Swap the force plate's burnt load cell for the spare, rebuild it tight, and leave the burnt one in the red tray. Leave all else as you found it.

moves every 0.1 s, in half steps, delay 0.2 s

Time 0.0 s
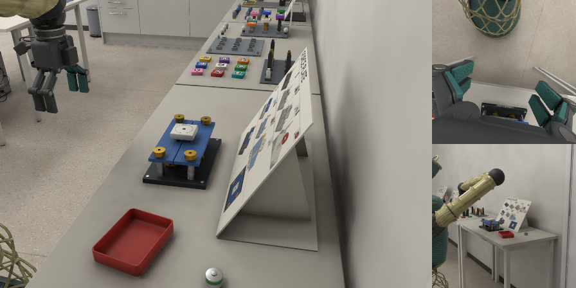C530 R411595457500600499529501596112e404514340

hold
B499500505
B495500519
R500500503 B491500537
B488499551
B486499560
R498500501 B486499562
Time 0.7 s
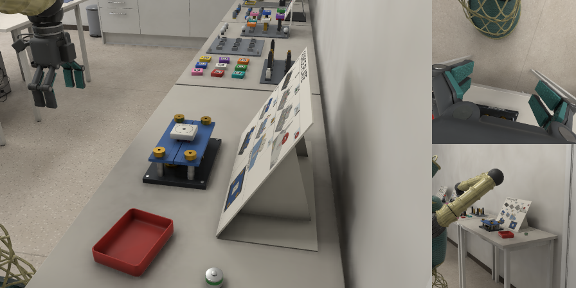C530 R406595466500600500522500598112e408514347

B487499558
B488499548
B492500533
B496500515
R505500496
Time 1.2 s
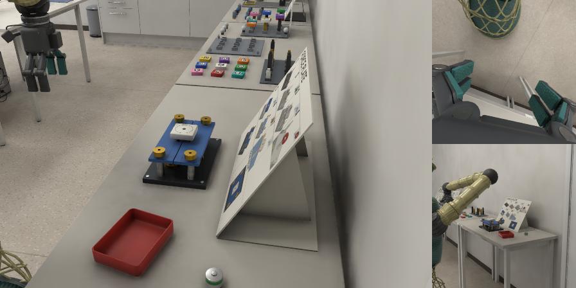C530 R390596489500600499501501600112e417514373

hold
hold
R498500501
hold
hold
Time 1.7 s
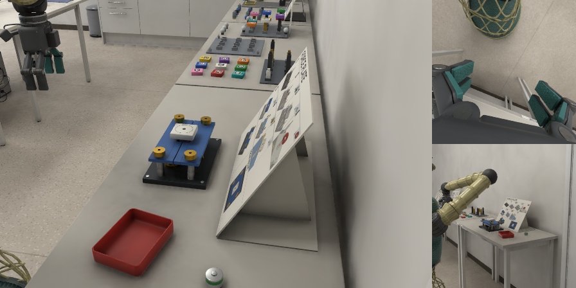C530 R389595490500600499500501600112e418514376

hold
R507500502500504500500
R525498505500514500500
R553498507501530502500
R584498509501546502500e508512488
R613498505501558502500e509516487
